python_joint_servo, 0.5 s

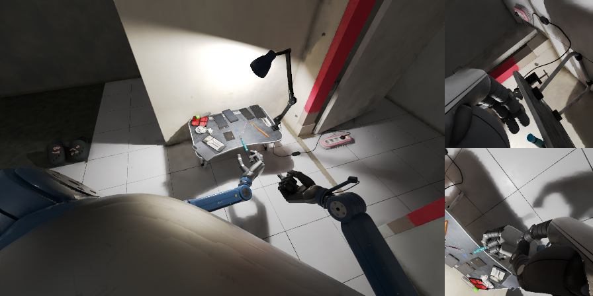R joints 11 32 -36 116 51 -50 158, 635 13 459, 48 88 4, 2 4 -100, 0, tips 46 111 135, 41 156 173, 7 57 91, -14 54 83, -31 53 78. L joints 13 15 -44 68 -93 -44 32, 794 218 251, 74 67 0, -67 74 -1, 57, tips 22 -12 177, 34 -90 178, 9 -90 178, -14 -57 94, -30 -55 85. Torso joints 5. Camera 123 36 1115, 57 31 -76, 47 -88 0
right.servo_j([0.193, 0.551, -0.633, 2.019, 0.893, -0.881, 2.757])
right.gripper.move(0.000)
right.move_thumb(0.046, 0.111, 0.135)
right.move_index(0.041, 0.156, 0.173)
right.move_middle(0.007, 0.057, 0.091)
right.move_ring(-0.014, 0.054, 0.083)
right.move_little(-0.031, 0.053, 0.078)
left.servo_j([0.229, 0.267, -0.768, 1.187, -1.622, -0.777, 0.567])
left.gripper.move(0.057)
left.move_thumb(0.022, -0.012, 0.177)
left.move_index(0.034, -0.090, 0.178)
left.move_middle(0.009, -0.090, 0.178)
left.move_ring(-0.014, -0.057, 0.094)
left.move_little(-0.030, -0.055, 0.085)
torso.move(0.005)

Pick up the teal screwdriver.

right.move_thumb(0.046, 0.112, 0.135)
right.move_index(0.041, 0.156, 0.172)
right.move_middle(0.007, 0.057, 0.090)
right.move_little(-0.031, 0.053, 0.077)
left.servo_j([0.228, 0.267, -0.767, 1.188, -1.620, -0.776, 0.566])
left.gripper.move(0.037)
left.move_thumb(0.022, -0.033, 0.177)
left.move_middle(0.009, -0.090, 0.177)
left.move_little(-0.030, -0.056, 0.085)
